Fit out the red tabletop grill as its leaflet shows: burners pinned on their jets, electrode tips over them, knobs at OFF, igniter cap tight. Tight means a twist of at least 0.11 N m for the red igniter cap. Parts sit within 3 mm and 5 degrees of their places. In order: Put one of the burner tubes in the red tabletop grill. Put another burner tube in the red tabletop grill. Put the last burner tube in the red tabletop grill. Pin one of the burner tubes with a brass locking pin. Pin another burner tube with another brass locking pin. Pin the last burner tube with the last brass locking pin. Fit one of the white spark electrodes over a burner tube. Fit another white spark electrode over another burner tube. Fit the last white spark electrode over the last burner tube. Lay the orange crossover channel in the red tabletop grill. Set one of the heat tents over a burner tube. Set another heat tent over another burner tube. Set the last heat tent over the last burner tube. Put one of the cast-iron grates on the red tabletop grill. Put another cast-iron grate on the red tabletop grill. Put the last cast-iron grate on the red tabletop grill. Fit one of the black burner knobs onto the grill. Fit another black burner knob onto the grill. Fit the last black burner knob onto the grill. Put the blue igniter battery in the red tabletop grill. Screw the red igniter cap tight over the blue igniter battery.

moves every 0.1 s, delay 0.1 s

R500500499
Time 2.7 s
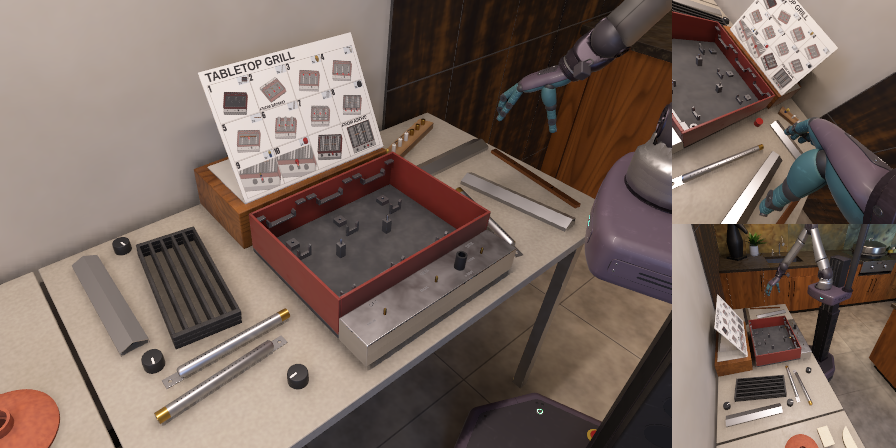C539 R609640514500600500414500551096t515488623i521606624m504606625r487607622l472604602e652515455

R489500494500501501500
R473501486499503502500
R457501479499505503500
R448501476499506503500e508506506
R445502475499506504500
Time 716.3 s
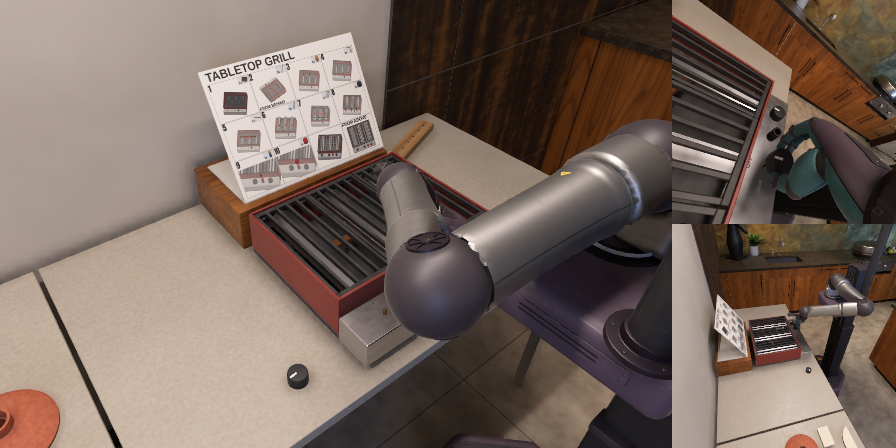C539 R551670434501600501591499542031t515523624i524569625m506569625r490543556l478541551e524588336

R502508501
hold
hold
hold
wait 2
R502504499
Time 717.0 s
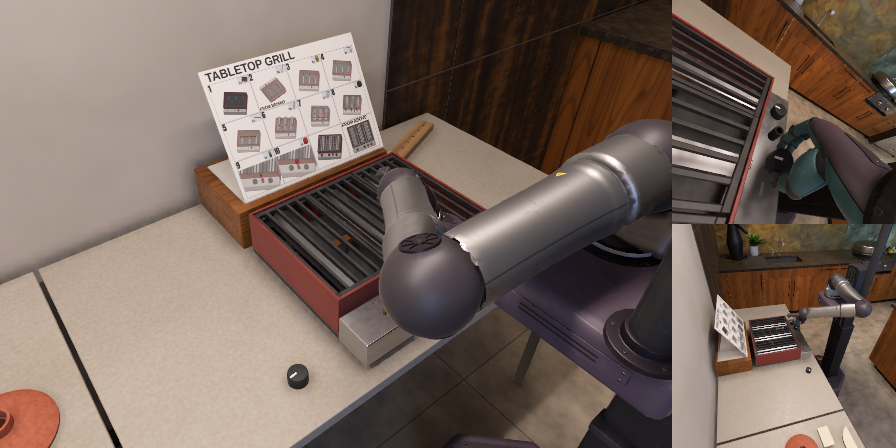C539 R551672435501600501591499541031t515523624i524569625m506569625r490543556l478541551e523590338

R503508499501500500500
R503511499
R502511500
R502511500
R501511500
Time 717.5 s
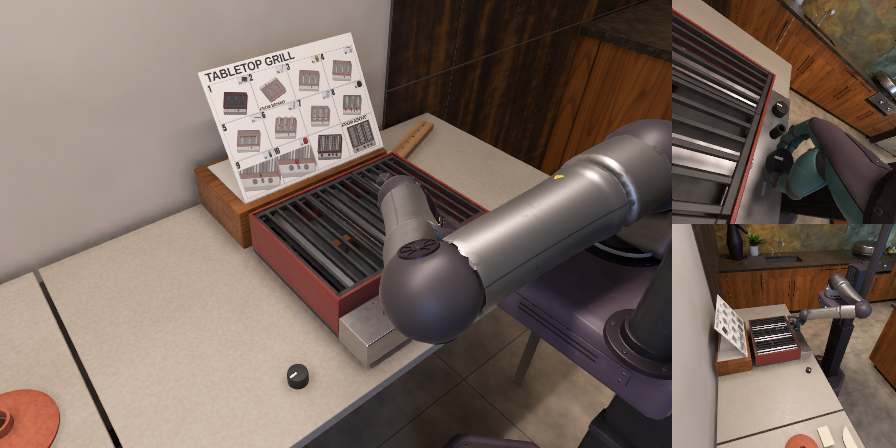C539 R552676434501600502591498541031t515523624i524569625m506569625r490543556l478541551e523592338

R501509500
R501507500
hold
R501502500
hold
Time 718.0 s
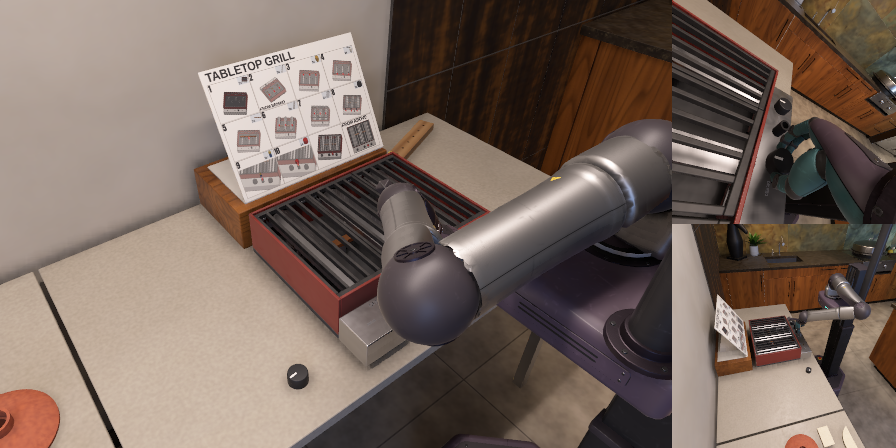C539 R552679434501600502591499541031t515523624i524569625m506569625r490543556l478541551e523593338

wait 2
R502501500
R502502500
R502503500
R502503500e502506499
R502503500
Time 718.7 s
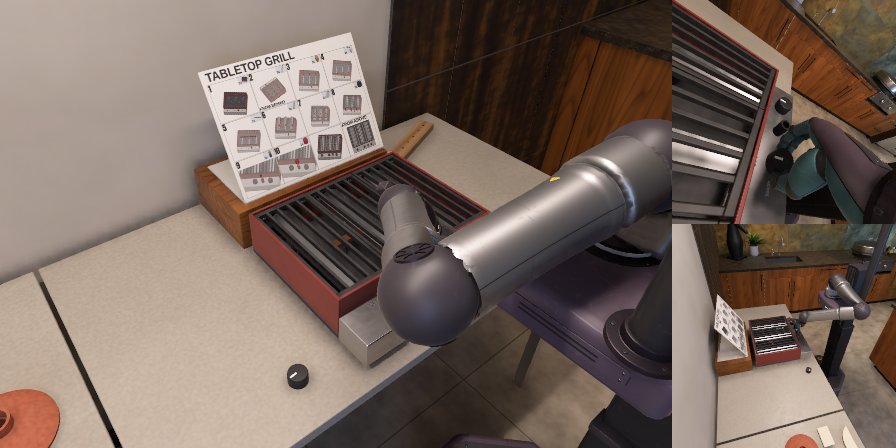C539 R552680434501600502591499541031t515523624i524569625m506569625r490543556l478541551e523594338

R501504500
R501504500
R501503500
R502502500
R502502500
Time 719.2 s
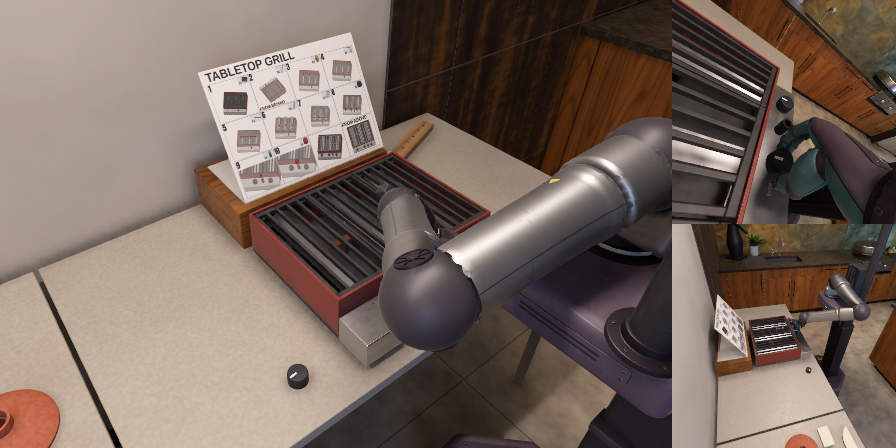C539 R552681434501600502591499541031t515523624i524569625m506569625r490543556l478541551e523595338

hold
R501500501
hold
hold
R501501500t504528491i498486496m500487495
R501502500t504529491i498485496m500486495
